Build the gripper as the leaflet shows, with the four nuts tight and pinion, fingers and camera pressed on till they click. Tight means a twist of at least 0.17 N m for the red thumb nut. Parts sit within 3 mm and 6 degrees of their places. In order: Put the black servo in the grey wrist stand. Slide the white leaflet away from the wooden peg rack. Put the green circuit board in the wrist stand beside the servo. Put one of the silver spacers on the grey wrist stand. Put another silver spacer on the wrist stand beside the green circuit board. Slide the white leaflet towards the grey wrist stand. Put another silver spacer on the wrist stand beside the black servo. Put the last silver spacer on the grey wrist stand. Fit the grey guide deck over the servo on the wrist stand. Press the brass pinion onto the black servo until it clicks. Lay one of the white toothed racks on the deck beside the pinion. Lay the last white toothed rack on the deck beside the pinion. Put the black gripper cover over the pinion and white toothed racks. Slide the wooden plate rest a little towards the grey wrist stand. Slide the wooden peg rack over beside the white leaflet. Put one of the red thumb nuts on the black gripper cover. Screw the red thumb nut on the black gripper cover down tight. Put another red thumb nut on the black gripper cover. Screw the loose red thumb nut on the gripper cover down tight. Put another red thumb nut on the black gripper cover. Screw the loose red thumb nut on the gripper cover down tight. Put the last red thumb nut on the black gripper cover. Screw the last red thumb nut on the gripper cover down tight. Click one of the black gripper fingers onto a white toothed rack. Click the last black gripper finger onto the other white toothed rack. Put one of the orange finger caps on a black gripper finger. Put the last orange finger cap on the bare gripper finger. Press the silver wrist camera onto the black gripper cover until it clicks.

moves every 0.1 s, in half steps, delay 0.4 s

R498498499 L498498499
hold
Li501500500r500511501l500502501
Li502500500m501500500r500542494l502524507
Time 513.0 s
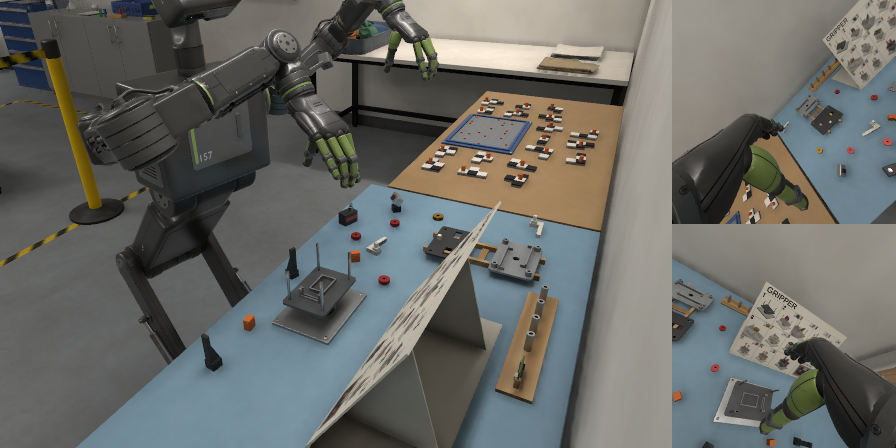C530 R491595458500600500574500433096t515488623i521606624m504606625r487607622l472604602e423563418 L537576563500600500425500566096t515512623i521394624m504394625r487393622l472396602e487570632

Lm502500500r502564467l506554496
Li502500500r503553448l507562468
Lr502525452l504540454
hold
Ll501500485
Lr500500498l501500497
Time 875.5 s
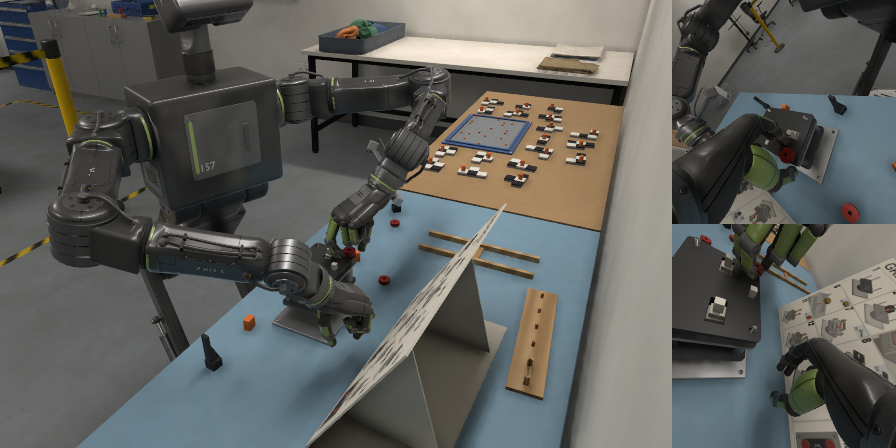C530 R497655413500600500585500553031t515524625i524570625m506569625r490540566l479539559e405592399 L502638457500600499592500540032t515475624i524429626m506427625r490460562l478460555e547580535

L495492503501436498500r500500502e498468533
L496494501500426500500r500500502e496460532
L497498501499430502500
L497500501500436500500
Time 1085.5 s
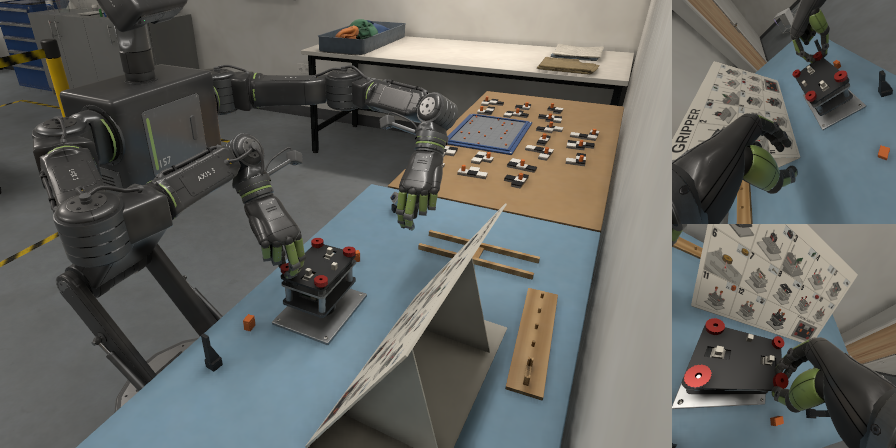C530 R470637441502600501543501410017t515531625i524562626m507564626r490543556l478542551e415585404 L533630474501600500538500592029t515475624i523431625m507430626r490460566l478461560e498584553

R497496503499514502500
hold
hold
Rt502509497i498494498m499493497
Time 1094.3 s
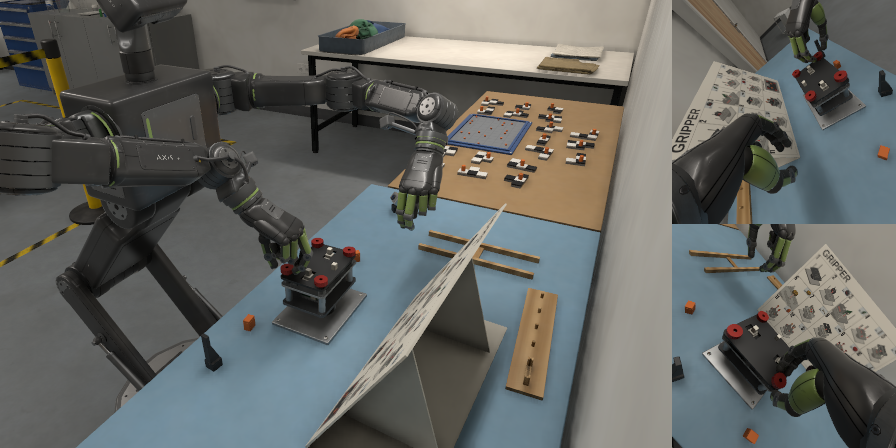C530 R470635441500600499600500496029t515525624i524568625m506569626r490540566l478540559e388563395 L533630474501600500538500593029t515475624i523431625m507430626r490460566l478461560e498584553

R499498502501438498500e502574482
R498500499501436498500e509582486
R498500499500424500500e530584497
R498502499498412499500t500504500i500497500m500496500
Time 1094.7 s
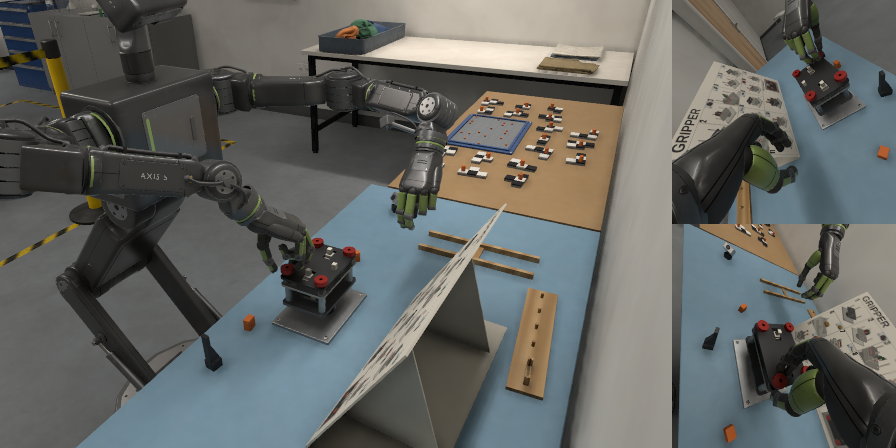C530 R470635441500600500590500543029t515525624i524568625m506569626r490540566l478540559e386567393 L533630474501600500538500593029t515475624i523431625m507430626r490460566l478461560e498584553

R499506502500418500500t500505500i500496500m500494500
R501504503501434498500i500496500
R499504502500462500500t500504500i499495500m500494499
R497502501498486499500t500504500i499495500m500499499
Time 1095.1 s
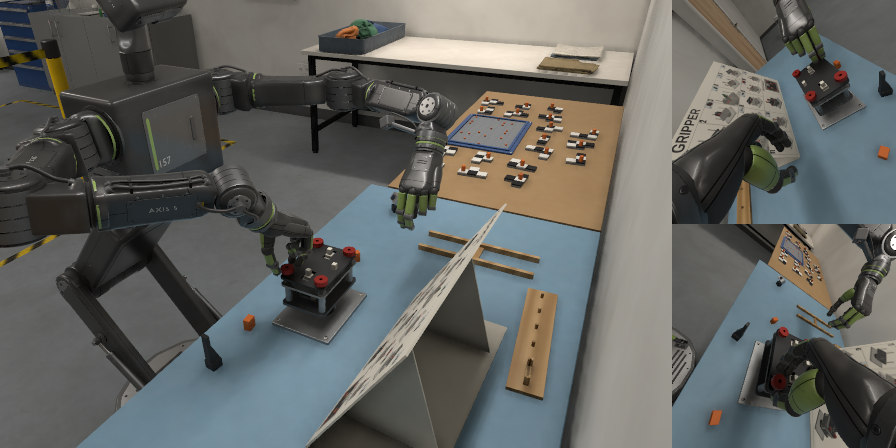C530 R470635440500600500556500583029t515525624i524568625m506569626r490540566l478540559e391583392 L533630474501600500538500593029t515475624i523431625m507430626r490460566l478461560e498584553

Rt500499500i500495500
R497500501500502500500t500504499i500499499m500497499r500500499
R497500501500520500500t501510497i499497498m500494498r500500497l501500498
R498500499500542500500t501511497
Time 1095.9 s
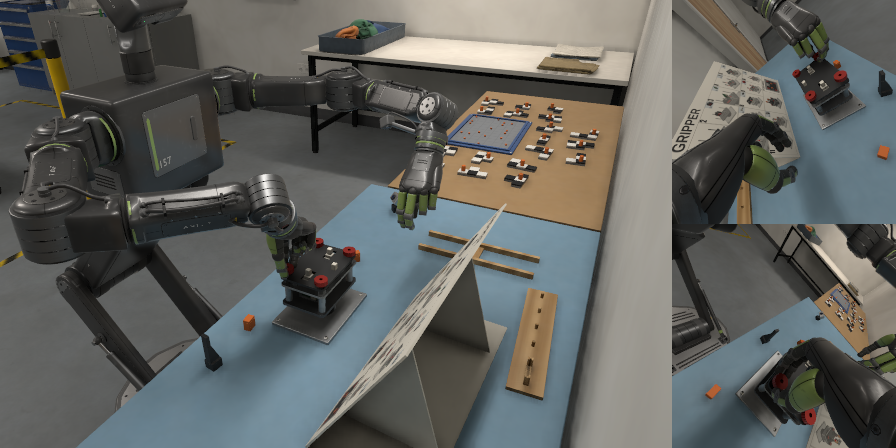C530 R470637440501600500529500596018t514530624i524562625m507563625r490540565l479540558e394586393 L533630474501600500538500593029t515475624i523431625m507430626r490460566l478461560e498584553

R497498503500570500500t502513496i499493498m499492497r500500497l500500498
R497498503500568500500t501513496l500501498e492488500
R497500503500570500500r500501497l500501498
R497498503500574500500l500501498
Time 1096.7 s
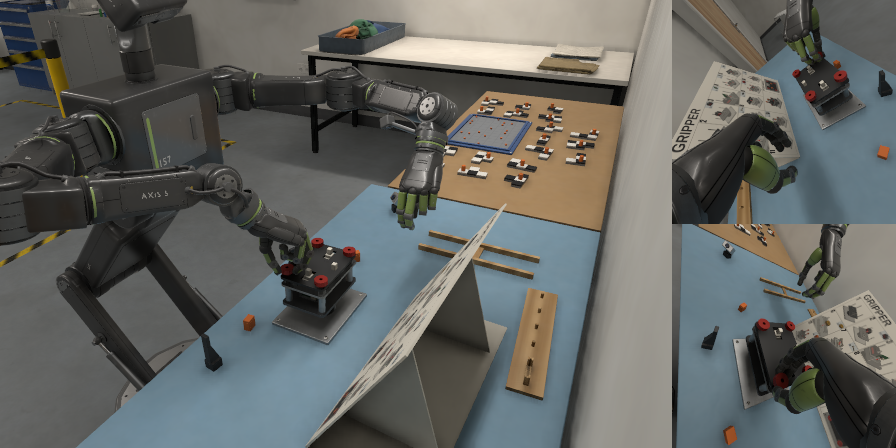C530 R470637441501600500598499519017t514531624i524563625m506563625r490540558l478541553e386577391 L533630474501600500538500593029t515475624i523431625m507430626r490460566l478461560e498584553

R499498502499602502500e594494546
R499498504499602502500r499501499
R497500503499602502500e586484561
R497500503499602504500e575450568
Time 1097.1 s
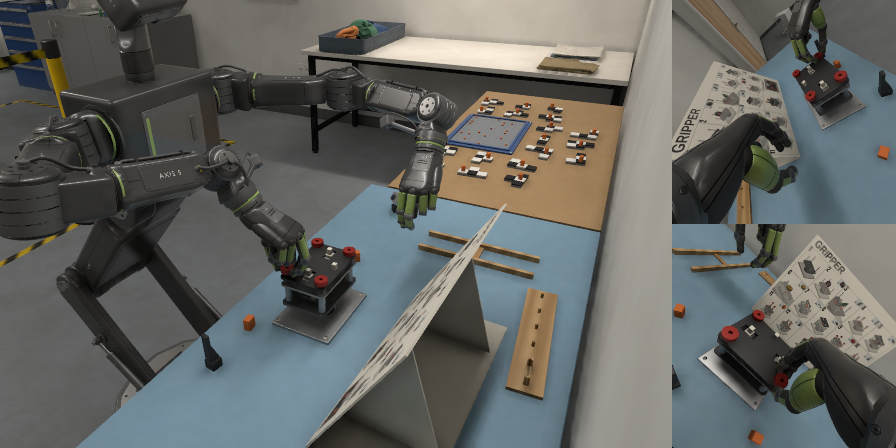C530 R470637441501600501589500454017t514531624i524563625m506563625r490541557l478541552e400577396 L533630474501600500538500593029t515475624i523431625m507430626r490460566l478461560e498584553

R497498503499592504500e563434572
R497498503499574502500e544446560
R497498501499548502500
R497498501499520502500
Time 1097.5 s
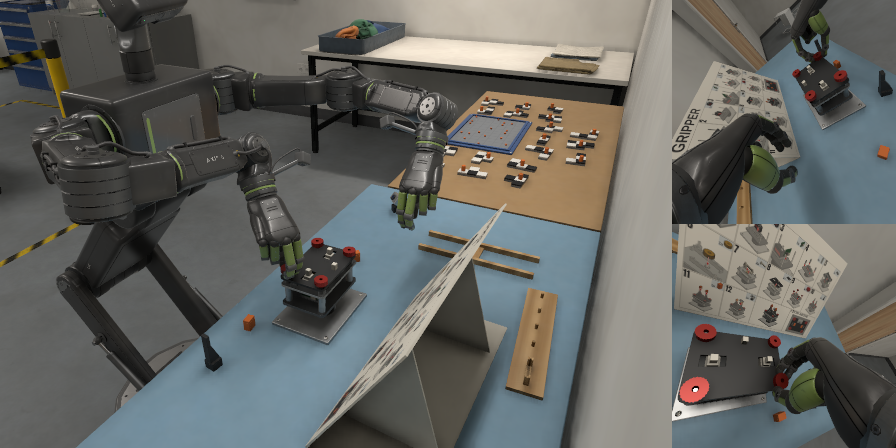C530 R471637441502600501532501405017t514531624i524563625m506563625r490542556l478542551e417571408 L533630474501600500538500593029t515475624i523431625m507430626r490460566l478461560e498584553

R497498503500504500500t501510497i499494498m500493498r500501500
Rt501508498i499495499m500494498
Rt501509498
Rt501505499i499497499m500497499
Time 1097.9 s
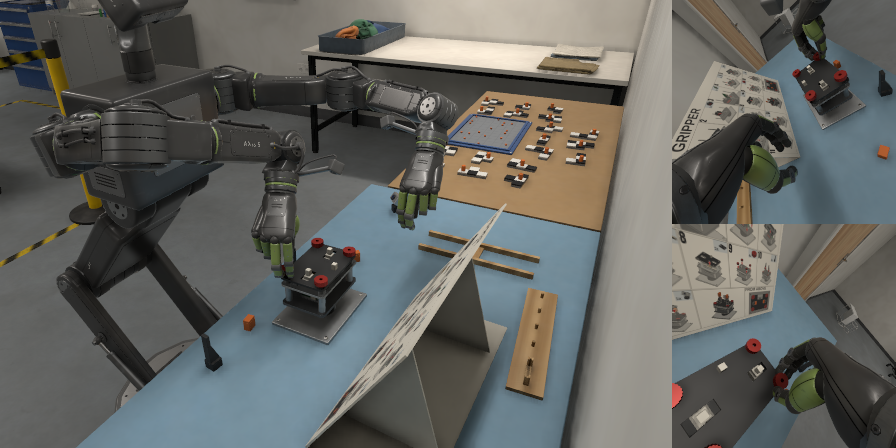C530 R471637441501600500485500401017t515531624i524563625m506563625r490542556l478542551e423564416 L533630474501600500538500593029t515475624i523431625m507430626r490460566l478461560e498584553

R497498501t500501500i500499500m500499500r500499500
Rt500498500i500502500m500502500
Rt500496500i500504500m500504500
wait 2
Ri500501500m500502500r500499502l500499502
Rt500499500i500501500r500499504
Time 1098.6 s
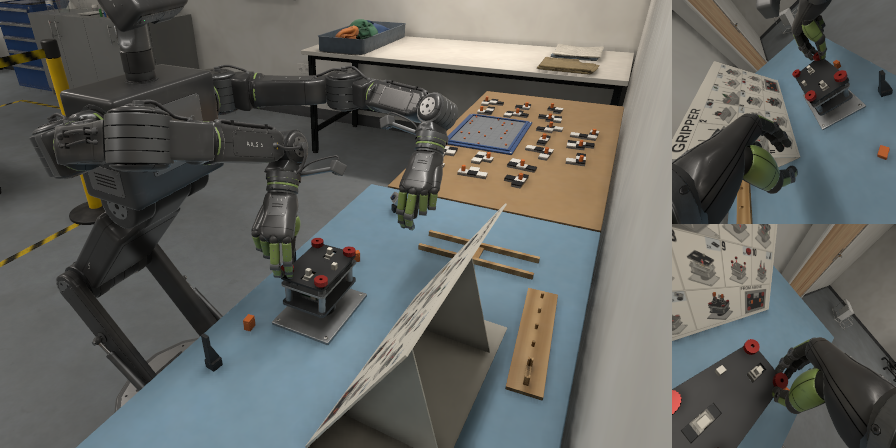C530 R471637441501600500484500401020t515529624i524565625m506565626r490542556l478542551e423564416 L533630474501600500538500593029t515475624i523431625m507430626r490460566l478461560e498584553

Rt500498500l501498505
R498496499i500501500r500499506l500499504
R496494501500488500500l500500503e494490498
R496492501500466500500r500500504l500500503
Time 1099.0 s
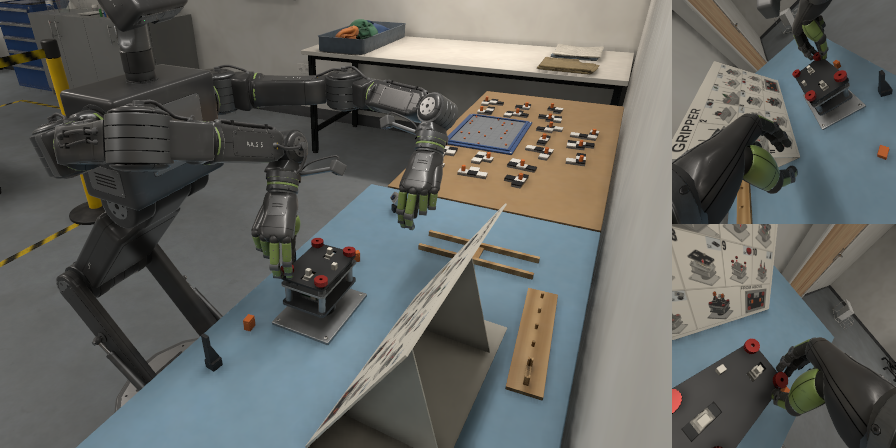C530 R471637441501600500484500401026t515527624i524568625m506569626r490541558l478541553e423564416 L533630474501600500538500593029t515475624i523431625m507430626r490460566l478461560e498584553

R496492499500440500500r500500502
R496492499500416500500r500500502e451484462
R496494499500404500500e437486453
R496496499501400498500
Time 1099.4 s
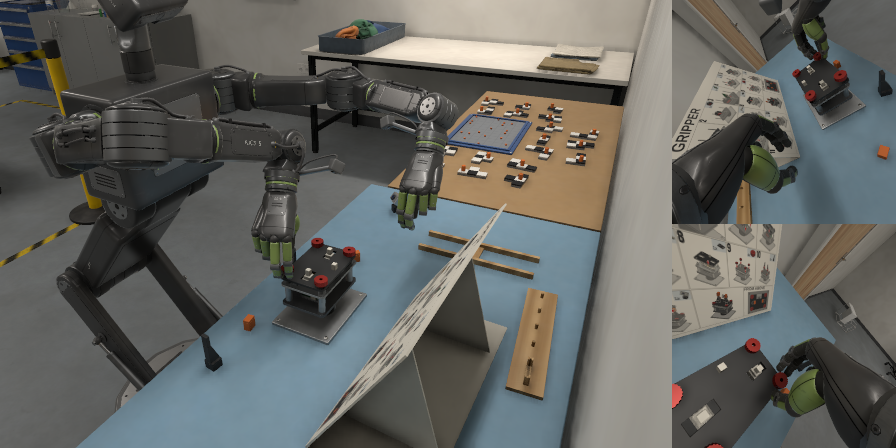C530 R470636441500600500496500400029t514525624i524569625m506569626r490540564l478540557e422563415 L533630474501600500538500593029t515475624i523431625m507430626r490460566l478461560e498584553

R498496499501400498500l501499501e419506443
R496498499500400500500
R496498499500400500500
R498500499500402500500e423516463
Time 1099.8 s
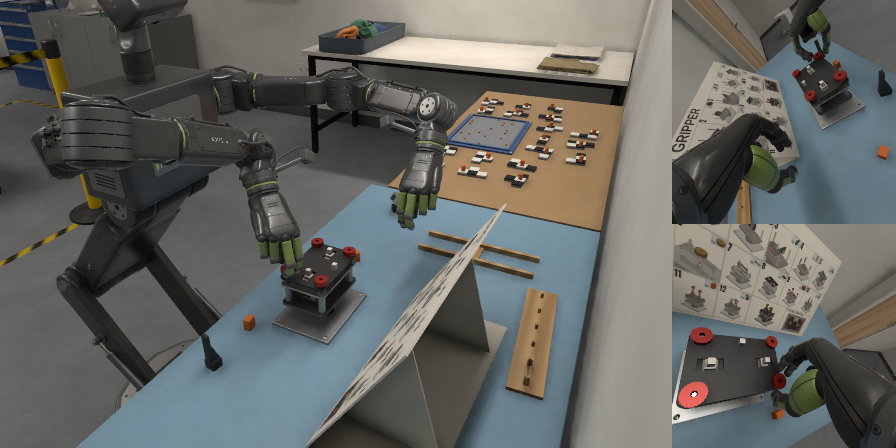C530 R470635441501600500561500421029t514525624i524569625m506569626r490540566l478540559e409561405 L533630474501600500538500593029t515475624i523431625m507430626r490460566l478461560e498584553

R498498499502410501500e445496483
R498496499503426499500
R500496500503438499500
R500498500500440500500
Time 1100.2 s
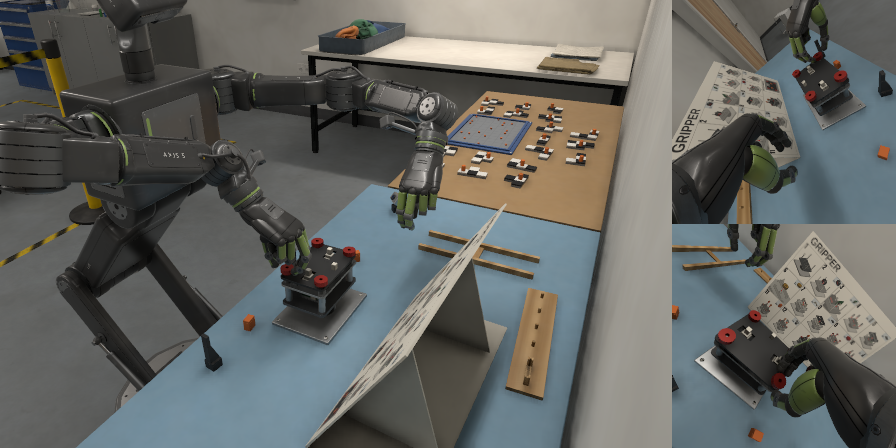C530 R470636441500600499599500485029t514525624i524569625m506569626r490540566l479539559e392563395 L533630474501600500538500593029t515475624i523431625m507430626r490460566l478461560e498584553

R503498499501440498500e495538488
R502498501501440498500e501566484
R498498499500438500500e511578487
R497500501500426500500e523588493
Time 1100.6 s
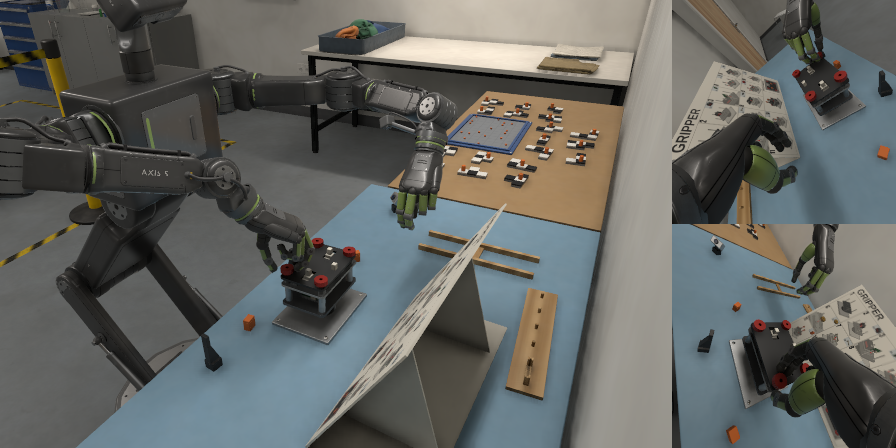C530 R470635441500600500593500536029t514525624i524569625m506569626r490540566l479539559e386564394 L533630474501600500538500593029t515475624i523431625m507430626r490460566l478461560e498584553

R499502502500412500500i500499500m501498500
R500504500500416500500t501504500i500495500m501495500
R501504503501430498500m500495500
R499504504501456498500i500495500m500494500
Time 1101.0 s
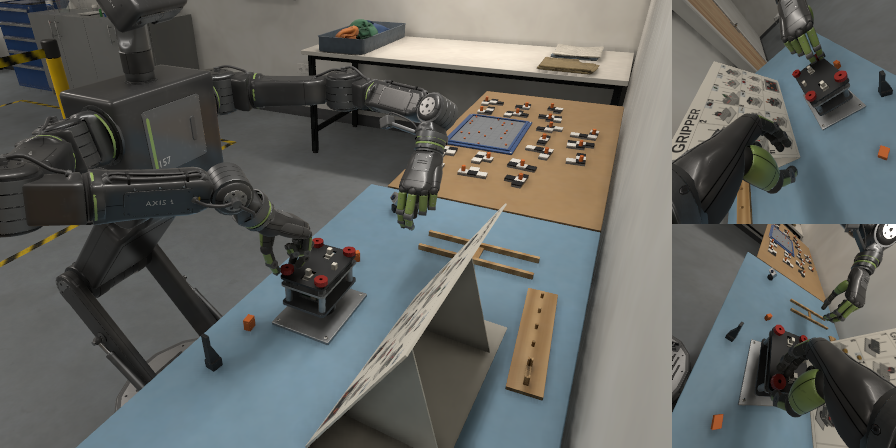C530 R470635440501600500565500576029t514525624i524569625m506569626r490540566l479539559e388580391 L533630474501600500538500593029t515475624i523431625m507430626r490460566l478461560e498584553

R497502501500482500500t500503501i500495500m500494500
Rt500499500i500495500m500494500
Rt500501500i500499500m500498499
R498500499498514499500t500506498i499498499m500496498r500500499l500500499
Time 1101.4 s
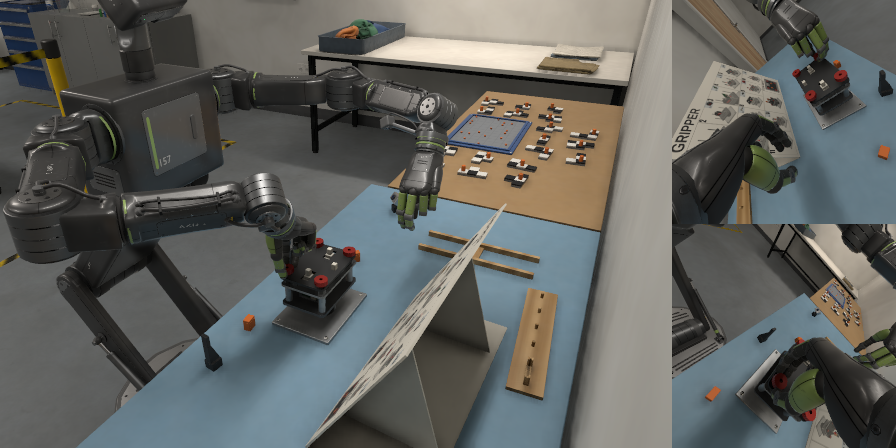C530 R471637440501600501520499598021t515528624i524564625m506564626r490540566l479539559e397586394 L533630474501600500538500593029t515475624i523431625m507430626r490460566l478461560e498584553

R498500499498538499500t501513497i499496498m500494497r500500497l500500497
R496500499500562500500t501515496i499494498m499493497l501500497
R496500499500578500500r500500497e448476484
R496498501500582500500t502514496i499493498m499491496r500500497l501501498e459456491
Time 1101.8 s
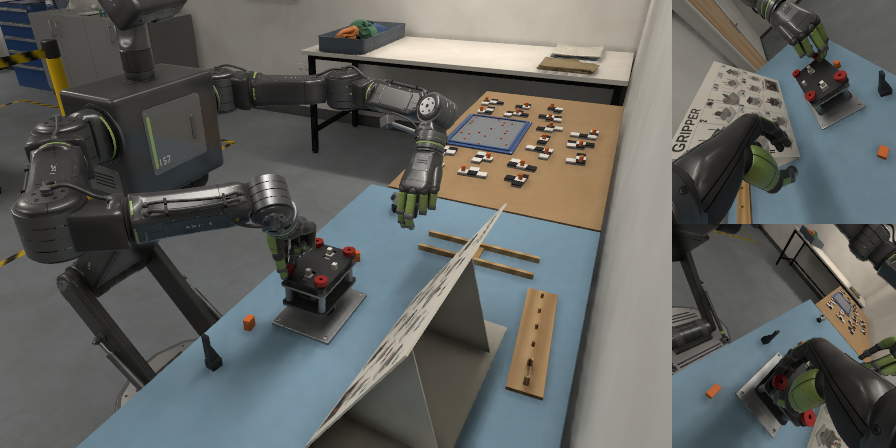C530 R471637441501600501522499598019t515528624i524562626m507562626r490540566l479539559e397586394 L533630475501600500538500593029t515475624i523431625m507430626r490460566l478461560e498584553

R497498501500576500500l501501498
R497498501500570500500t502513497r500500497l500500498
R496498501500570500500r500500497l500500498e490484499
R495500503500572500500e504502501
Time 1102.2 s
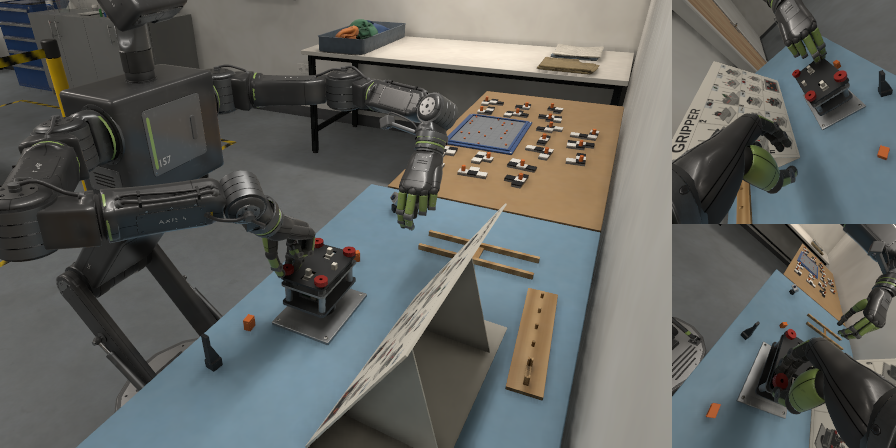C530 R470637440501600500569499573017t515530624i524562625m506563626r490540562l479539556e387581391 L533630474501600500538500593029t515475624i523431625m507430626r490460566l478461560e498584553

R497500503498572499500r500501498l500501498
R497500503498576499500
R497500503500586500500
R497500503500594500500r500501498l500501499
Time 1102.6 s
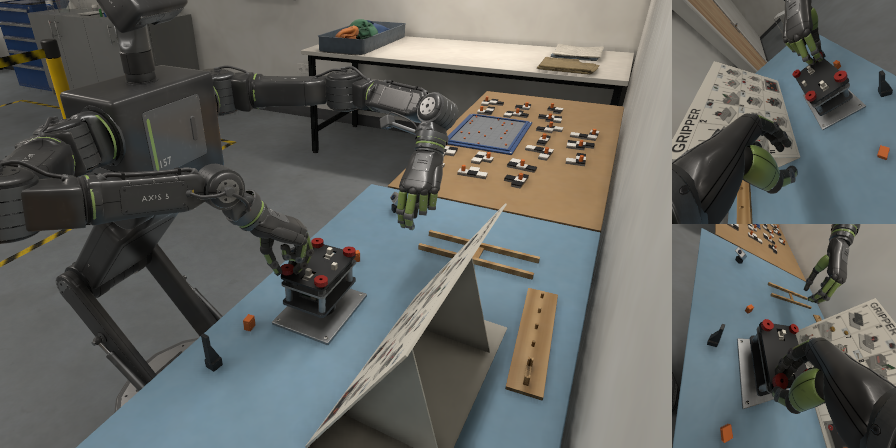C530 R470637441500600501596499528017t515530624i524562625m506562626r490540559l479540553e385577390 L533630474501600500538500593029t515475624i523431625m507430626r490460566l478461560e498584553

R497500503499598502500e587494536
R497500503499600502500
R497500503497602501500i498492498r499502499l500501499e595494553
R499500504497602501500e590488560
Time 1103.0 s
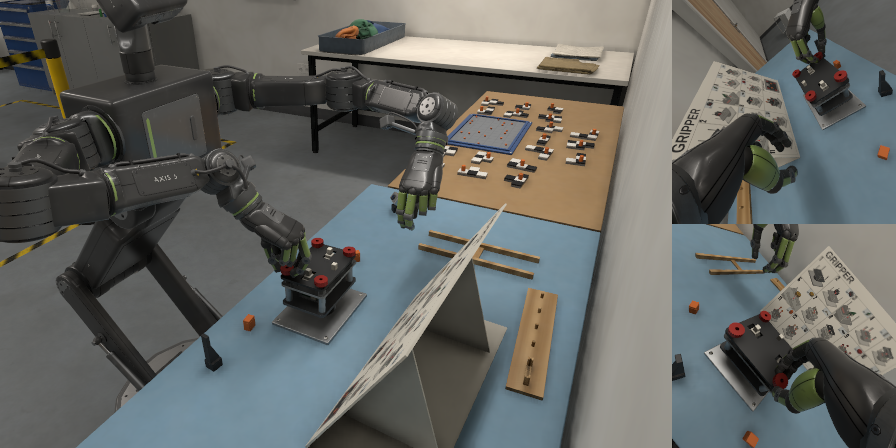C530 R470637441501600501594499465017t515531624i524562625m506562626r490541558l479541552e394577393 L533630474501600500538500593029t515475624i523431625m507430626r490460566l478461560e498584553

R499500504499602502500e581460569
R497500503499594502500e564436570
R497498503499576502500e547440565
R497498503499554502500e530468543
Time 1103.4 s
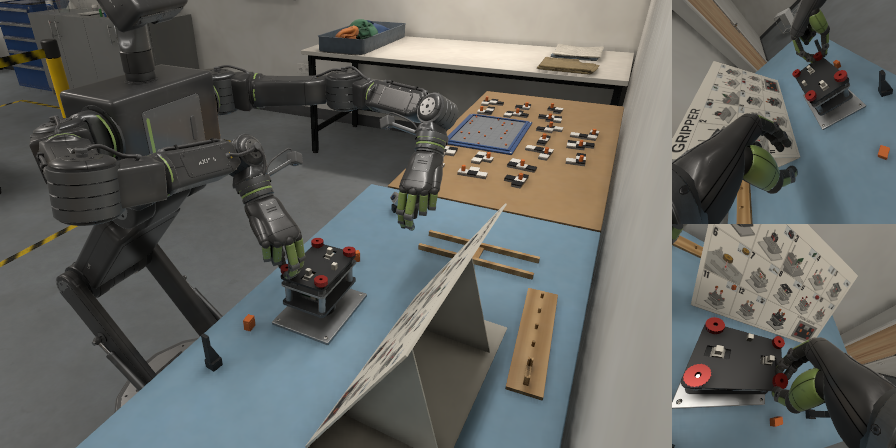C530 R471637441501600501544500410017t515530624i524562626m506562625r490542556l478542551e413575404 L533630474501600500538500593029t515475624i523431625m507430626r490460566l478461560e498584553

R497498503499528502500
hold
hold
hold
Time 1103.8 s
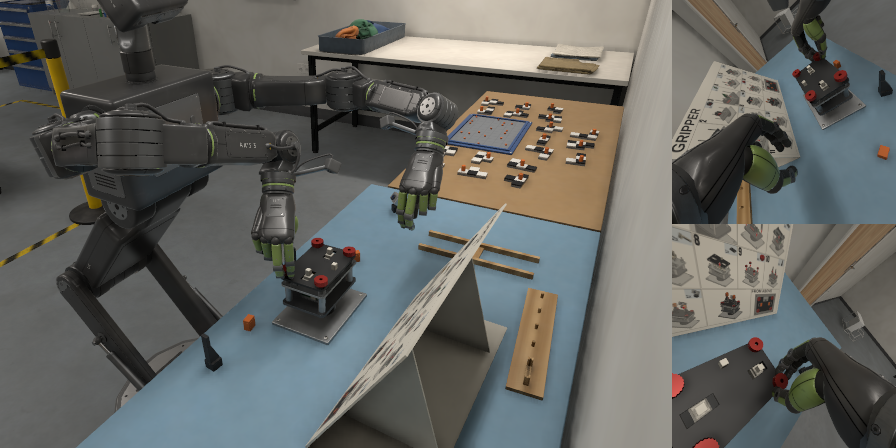C530 R471637441501600500488500401017t515530624i524562626m506562625r490543556l478542551e423564416 L533630474501600500538500593029t515475624i523431625m507430626r490460566l478461560e498584553

Rt501508498i499495499m500495499
Rt500501500i500499500m500499500
Rt500498500i500502500m500502500
Rt500496500i500503500m500503500
Rt500494499i500507499m500506499r500499501l500499501
Rt500496500r500499502l501497503
Rr500498506l501497504
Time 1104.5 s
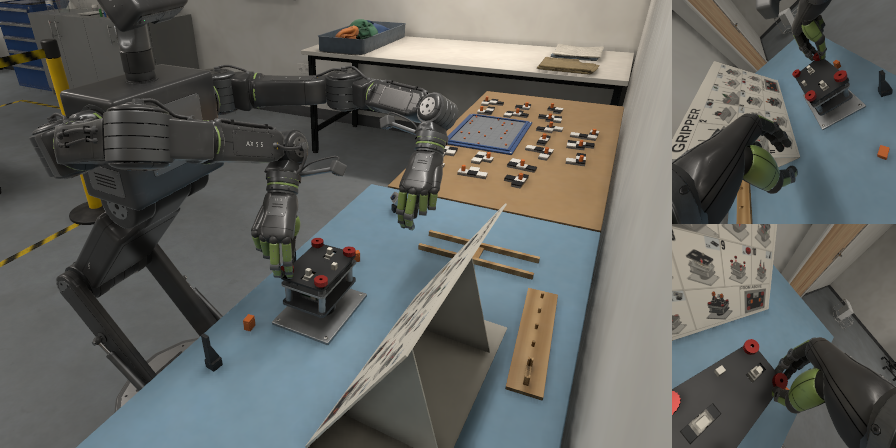C530 R471637441500600500484500401019t515529625i524564626m506564626r490543556l478542551e423564417 L533630474501600500538500593029t515475624i523431625m507430626r490460566l478461560e498584553

Ri500501500m500501500r500499504l500499504
Ri500499500l500500503
R498496499r500498503
R498494499501492498500r500498503l501500502
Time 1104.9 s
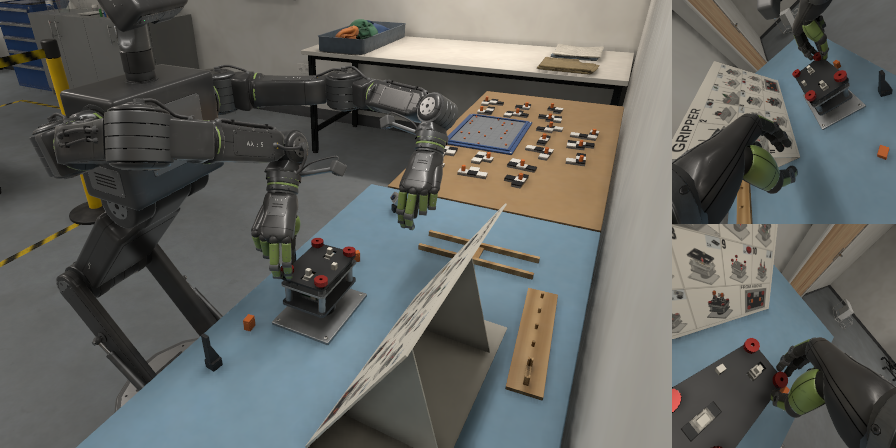C530 R470637441500600500484500401030t515524624i524570625m506569625r490541558l478540553e423564417 L533630475501600500538500593029t515475624i523431625m507430626r490460566l478461560e498584553

R498492499501470498500r500499503
R496492501500444500500l501500502
R496492499500422500500r500501502l500500502e458482468
R496494499500406500500e440482456
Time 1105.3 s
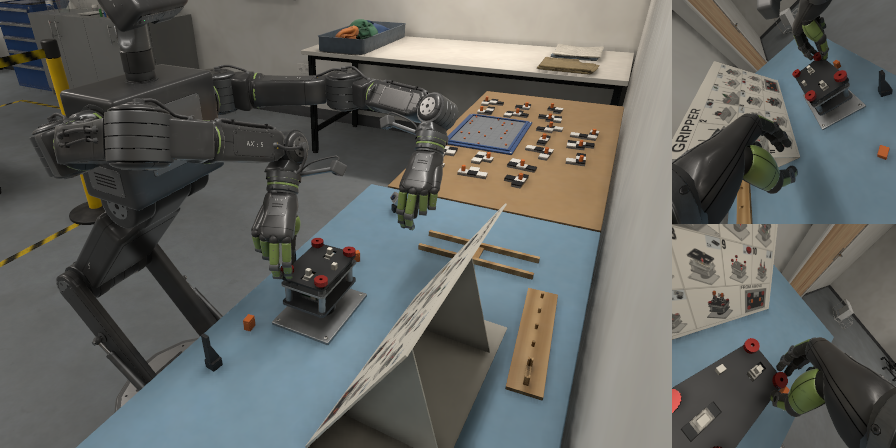C530 R471637441501600500487501401030t515524624i524569625m506569625r490539563l478540556e423564416 L533630474501600500538500593029t515475624i523431625m507430626r490460566l478461560e498584553

R496496499500400500500
R496498501501398498500e419504443
R496498499501400498500
R496498499500400500500
